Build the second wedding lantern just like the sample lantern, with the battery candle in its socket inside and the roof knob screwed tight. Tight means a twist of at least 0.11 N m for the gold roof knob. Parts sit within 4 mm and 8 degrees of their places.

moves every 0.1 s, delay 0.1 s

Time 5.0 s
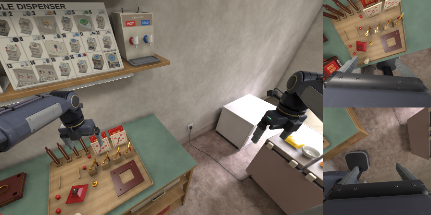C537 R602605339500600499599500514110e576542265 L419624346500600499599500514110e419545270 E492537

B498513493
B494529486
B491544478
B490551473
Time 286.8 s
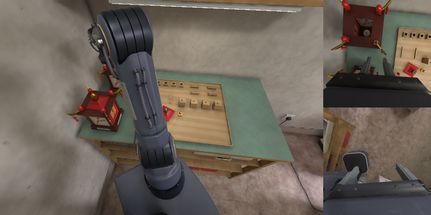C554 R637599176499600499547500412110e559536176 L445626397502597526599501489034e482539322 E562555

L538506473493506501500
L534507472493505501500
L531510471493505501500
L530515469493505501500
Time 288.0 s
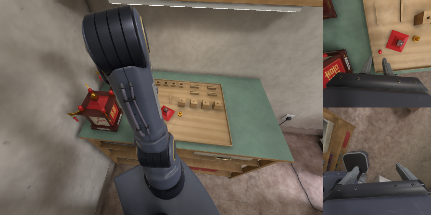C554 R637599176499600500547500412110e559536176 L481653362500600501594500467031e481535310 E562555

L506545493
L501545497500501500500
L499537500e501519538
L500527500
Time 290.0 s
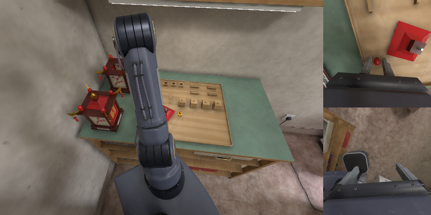C554 R637599176499600500547500412110e559536176 L483681360500600500593500464031e483547337 E562555

hold
L499499499
hold
hold
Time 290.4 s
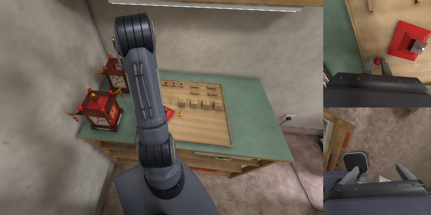C554 R637599176499600500547500412110e559536176 L483681360500600500593500464020e483547337 E562555

hold
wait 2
L500488499
L500475500
L499461504500498500500
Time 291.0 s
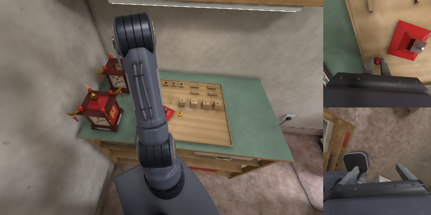C555 R637599176499600499547500412110e559536175 L483679360500600500593500465019e483546336 E562555

L498454508500496500500
L496452512500495500500
L493454515499495500500
L489456519499493500500
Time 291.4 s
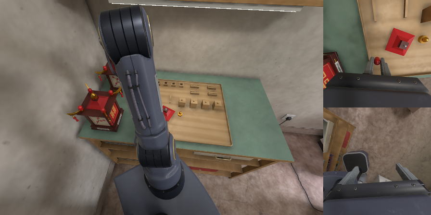C554 R637599176499600499547500412110e559536176 L482662363500600500595500469019e483538320 E562555

L484459520500491499500
L477460523500490499500
L471462525500490500500
L466466528500491501500
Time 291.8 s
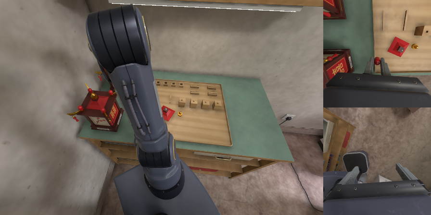C554 R637599176499600500547500412110e559536176 L476644371501600500598499480019e482535311 E562555

L464471530500491500500
L464478532500490500500
L465485532500489500500
L464492534500489500500
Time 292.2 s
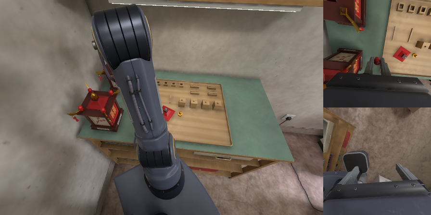C554 R637599176499600500547500412110e559536176 L462632383501600500600499494019e482537317 E562555

L463495537501489500500
L466497539501489501500
L473498540501490501500
L482502537500493500500
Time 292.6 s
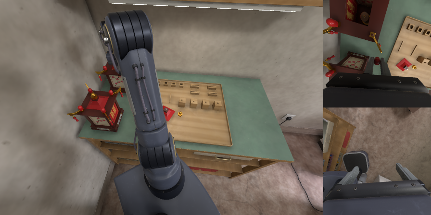C555 R637599176499600500547500412110e559536175 L448629398501600500600499509019e481544332 E562555

L491506532
L496507523501499500500e493517518
L499506515
L499503507
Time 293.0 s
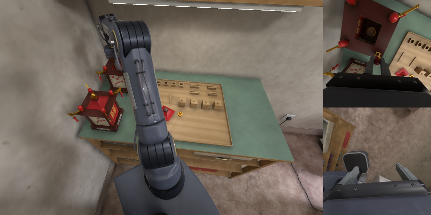C555 R637599176499600500547500412110e559536175 L443631411501600499599499516019e479554344 E562555

hold
L500499499
hold
hold
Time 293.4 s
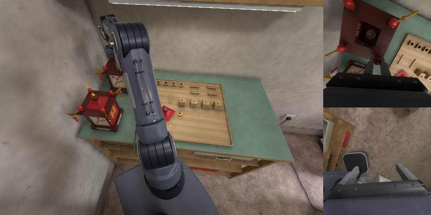C555 R637599176499600499547500412110e559536175 L442632413501600500599499516019e478555346 E562555

hold
L500501499
L500503498499500499500
L500504498
L500503499
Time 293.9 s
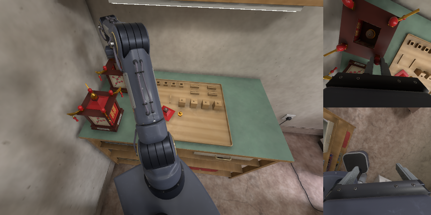C555 R637599176499600499547500412110e559536175 L443633413501600499599499516019e478555346 E562555

L500503499
L500503499
L500503499
L500502499
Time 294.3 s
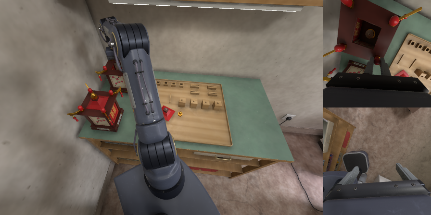C555 R637599176499600499547500412110e559536175 L443634413502600499599499516019e478556346 E562555

L500501499
hold
hold
L500501499
L499503499
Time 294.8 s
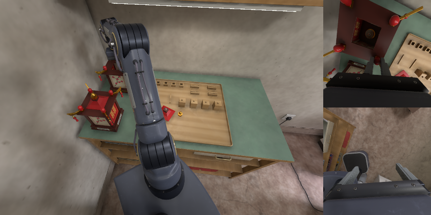C555 R637599176499600499547500412110e559536175 L443635413502600499599499516019e478556347 E562555

L499505499
L499505499
L500507499
L500509500
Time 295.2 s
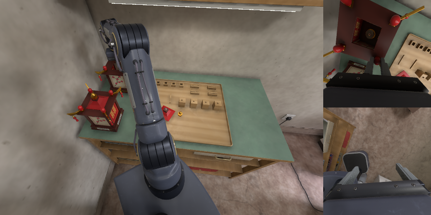C554 R637599176499600500547500412110e559536176 L442636413501600500599499516019e478556347 E562555

hold
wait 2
L501506499
L501503498
L501500498
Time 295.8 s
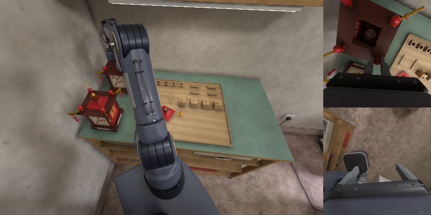C554 R637599176499600500547500412110e559536176 L442636413501600500599499516019e477556347 E562555

L500498499
L500497499
hold
hold
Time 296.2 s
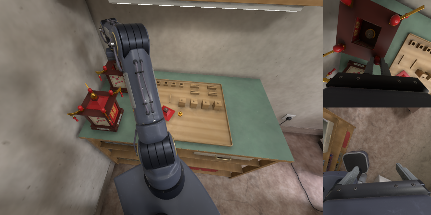C555 R637599176499600499547500412110e559536175 L443635413501600499599499516019e478556346 E562555

hold
L500499499
L500501499500500500515
hold
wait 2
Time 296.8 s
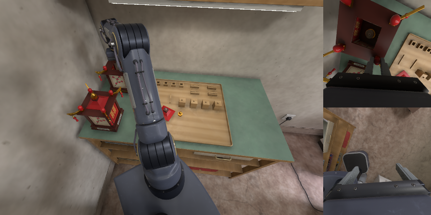C555 R637599176499600499547500412110e559536175 L443636413501600499599499516020e478556347 E562555

hold
hold
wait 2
L500493496
L501487491
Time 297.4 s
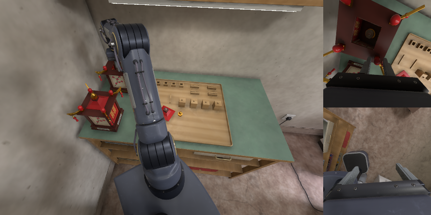C555 R637599176499600499547500412110e559536175 L443636413501600499599499516034e478556347 E562555

L504482481501502500500
L509482472500504500500
L517487465500507501500
L525495464500510501500
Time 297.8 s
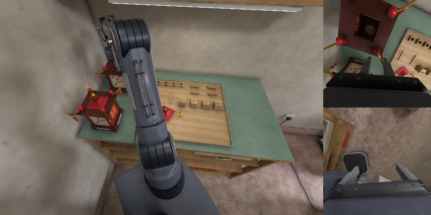C555 R637599176499600499547500412110e559536175 L445630406501600500599499513034e479550340 E562555

L532501467500512500500
L535504471500513500507
L538507475500513500500
L542510477500514500500
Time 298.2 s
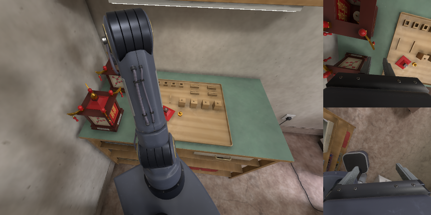C554 R637599176499600499547500412110e559536176 L456630393500600500600500498034e482540326 E562555

L543512479499513499500
L544514479499513499500
L542515480500513500500
L540516480500513500500
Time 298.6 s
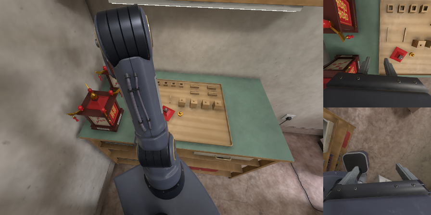C554 R637599176499600499547500412110e559536176 L474635384500600499598500479041e482537317 E562555

L539517479500512500500
L539519477500511499500
L539521476500510499500
L538525476500510500500
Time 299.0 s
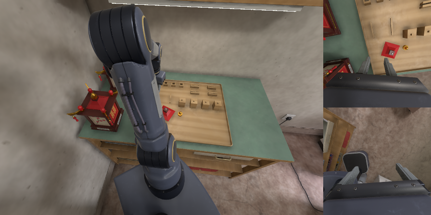C554 R637599176499600499547500412110e559536176 L491642376500600500592500462041e482536314 E562555

L531529481500509500500
L523533485500509499500
L511537492
L504541497500503500500
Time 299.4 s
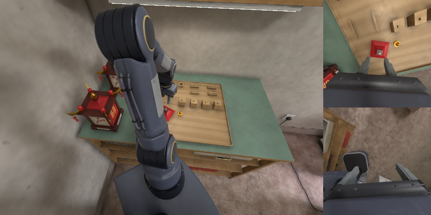C554 R637599176499600500547500412110e559536176 L504654368500600500586500450041e483537320 E562555

L500536499
L499529500500500500500
L499519500
L499513500
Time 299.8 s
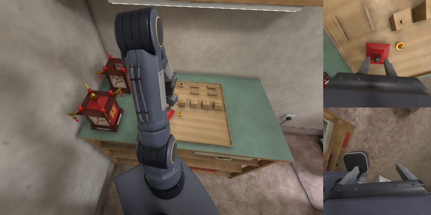C555 R637599176499600500547500412110e559536175 L505669367500600500585500447041e488543332 E562555

L499508500
L499505500
L499503500
hold
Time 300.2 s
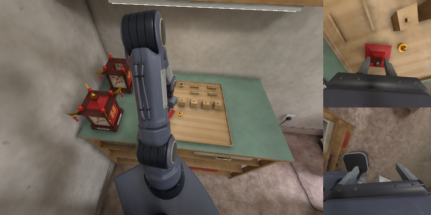C554 R637599176499600500547500412110e559536176 L505673367500600500585500448041e489545336 E562555

hold
hold
L500499498
L501499498500500500460
hold
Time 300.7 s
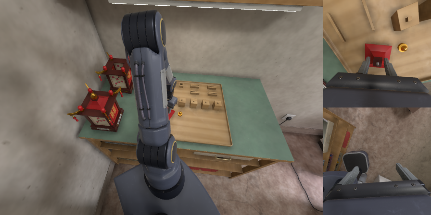C554 R637599176499600500547500412110e559536176 L506673367500600500585500448041e489545336 E562555

hold
hold
hold
hold
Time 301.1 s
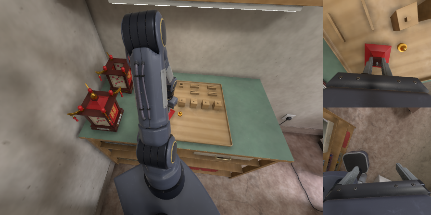C554 R637599176499600500547500412110e559536176 L506673367500600500585500448023e489545336 E562555

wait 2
L499482500
L498463500500499500500
L495452503500498499500
L491455505500497500500
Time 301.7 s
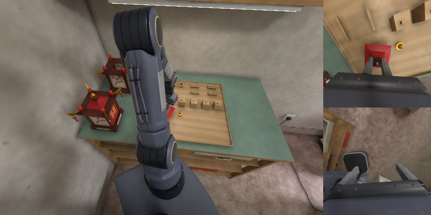C554 R637599176499600499547500412110e559536175 L505664367500600500586500449023e487541329 E562555

L485457509500496500500
L481459511500496500500
L478460513499495500500
L477464513499495500500
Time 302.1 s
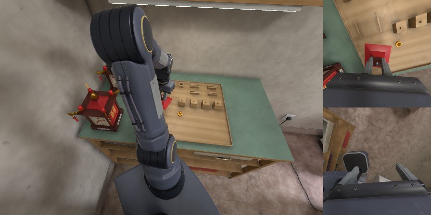C554 R637599176499600499547500412110e559536176 L499646371500600500588500453023e482536316 E562555

L474466513500494500500
L470467514500493500500
L466467515500493500500
L464469516500493500500
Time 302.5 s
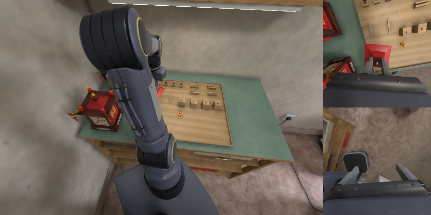C554 R637599176499600500547500412110e559536176 L486630377501600499593499462023e481535309 E562555

L462473516500493501500
L462478516500493501500
L461485515500494500500
L459489514500494500500
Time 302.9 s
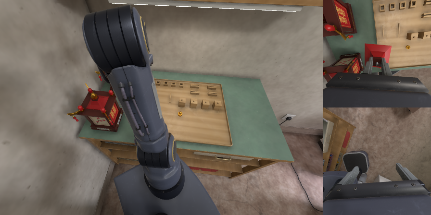C554 R637599176499600500547500412110e559536176 L473621383500600499596500471023e481535310 E562555

L458494512500494500500
L455495512501493500500
L454497512501493500500
L454498513501494501500
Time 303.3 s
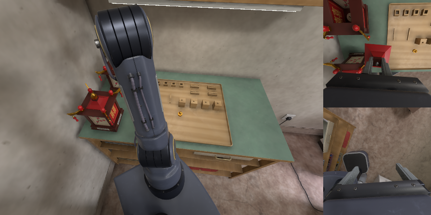C554 R637599176499600500547500412110e559536176 L455619388501600500598499479023e482537318 E562555

L455498514500494501500e493513528
L457499516500494500500e490517530
L461503521
L466507528
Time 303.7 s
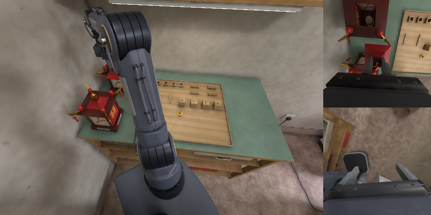C554 R637599176499600500547500412110e559536176 L437619395501600499599499488023e480543330 E562555

L477509534
L489510538501499501500
L499508541
L503505543
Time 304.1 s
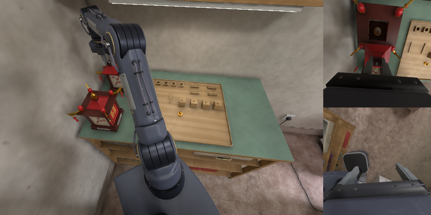C555 R637599176499600500547500412110e559536175 L429623411500600500599500489023e474558347 E562555

L503502541
L503501535
L502500526
L502501516
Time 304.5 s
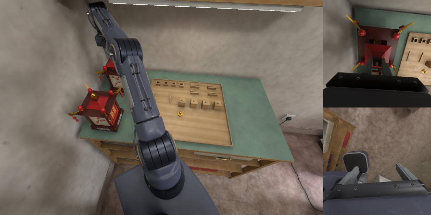C555 R637599176499600500547500412110e559536175 L430624425500600500599500489023e470571356 E562555

L501504507
L500508501
L500511499
L500512499
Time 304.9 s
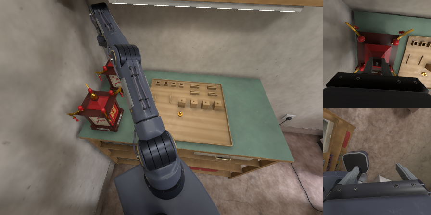C555 R637599176499600499547500412110e559536175 L431627428500600500599500489023e467579360 E562555

L500510499
L499506499
hold
L500500499
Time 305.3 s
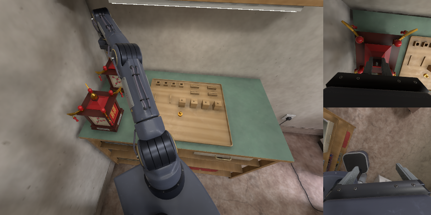C555 R637599176499600499547500412110e559536175 L431631428500600500599500489023e468578360 E562555

hold
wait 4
L500498499
hold
hold
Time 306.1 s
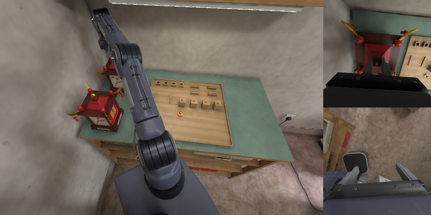C555 R637599176499600499547500412110e559536175 L431631428500600500599500489023e469578360 E562555

L500499498
hold
hold
L499499499
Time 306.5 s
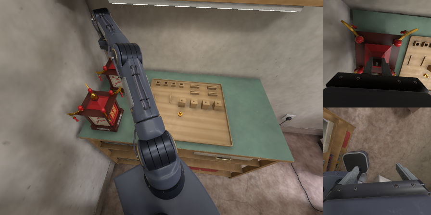C555 R637599176499600499547500412110e559536175 L431631428500600500599500489023e469577359 E562555

L499500498
L499501498499500500500
L500501499
L500502499
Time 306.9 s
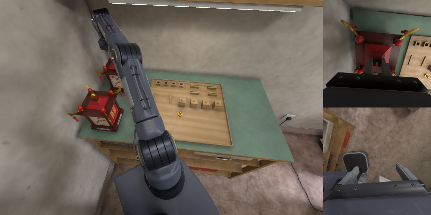C555 R637599176499600499547500412110e559536175 L431631428500600499599500489023e469577360 E562555

L500502499
L500501499
L500501499
L500501499
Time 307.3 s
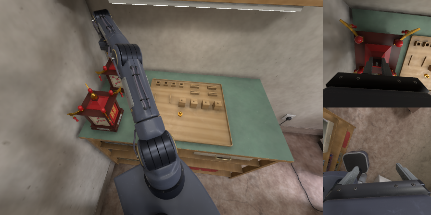C555 R637599176499600499547500412110e559536175 L431633428500600499599500489023e468578360 E562555

L500501499
hold
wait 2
L500501499
L500502499
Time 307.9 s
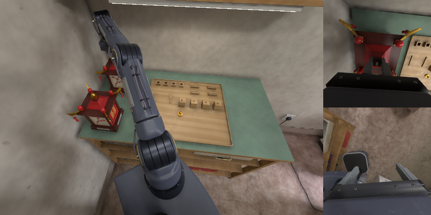C555 R637599176499600499547500412110e559536175 L431633428500600499599500489023e469578360 E562555

L500504499
L499506499
L499508499
L499510500
hold
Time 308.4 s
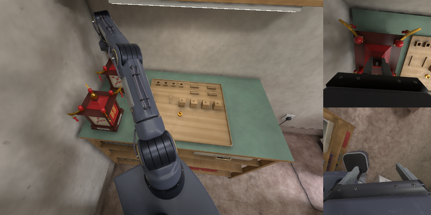C554 R637599176499600500547500412110e559536176 L430633428500600500599500489023e468578360 E562555

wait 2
L499513500
L499515501
L499517501
L499519501
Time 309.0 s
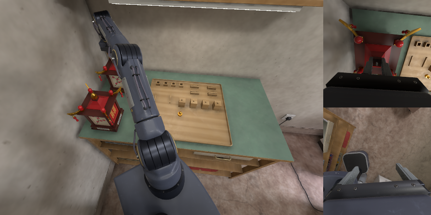C554 R637600176499600500547500412110e559536176 L430633429500600500599500489023e468579361 E562555

L499520501
hold
hold
L499514500
L499509499
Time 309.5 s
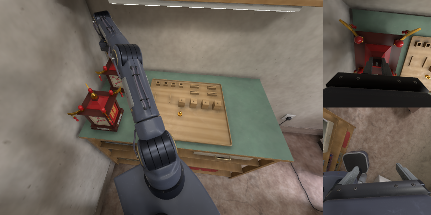C554 R637600176499600500547500412110e559536176 L430633429500600501599500489023e468578361 E562555

L499505499
L500501498
L500498498
L500496498
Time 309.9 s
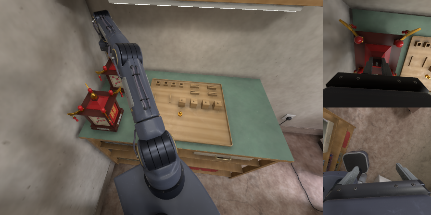C555 R637599176499600499547500412110e559536175 L431633428500600500599500489023e469577360 E562555

hold
hold
hold
L500497499
L500496499
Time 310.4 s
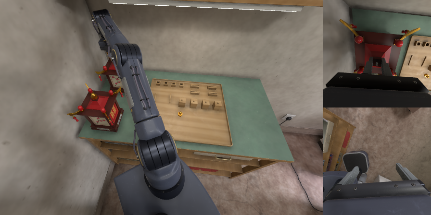C555 R637599176499600499547500412110e559536175 L430632428500600499599500489023e468578360 E562555

hold
hold
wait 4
L500500500
L500501500
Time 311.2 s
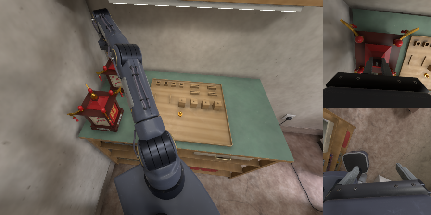C555 R637599176499600499547500412110e559536175 L430632428500600499599500489023e468578360 E562555

L500502499
L500502499
L500502499
L500503499
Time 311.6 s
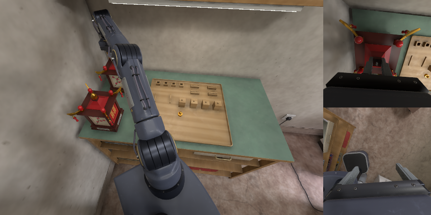C555 R637599176499600499547500412110e559536175 L431633428500600499599500489023e468578360 E562555

L499505499
L499507499
L499509499
L499510499
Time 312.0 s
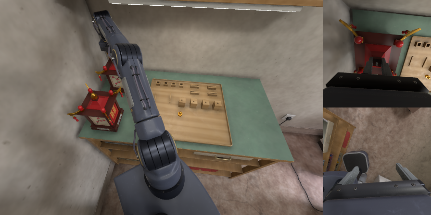C554 R637599176499600500547500412110e559536176 L430633429500600500599500489023e468578360 E562555

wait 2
L500507499
L500504499
L500501499
L500499499499500499517
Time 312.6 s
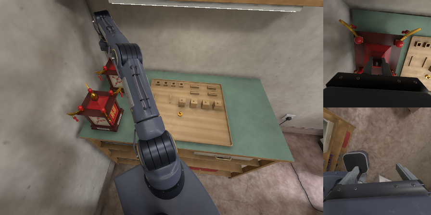C554 R637599176499600500547500412110e559536176 L430633428500600500599500489023e469578360 E562555

hold
hold
hold
hold
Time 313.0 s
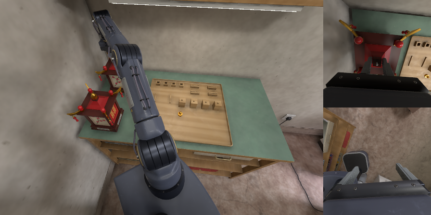C555 R637599176499600499547500412110e559536175 L431633428500600500599499489040e468578360 E562555

hold
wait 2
L499495495
L499490488
L498484475501495501500
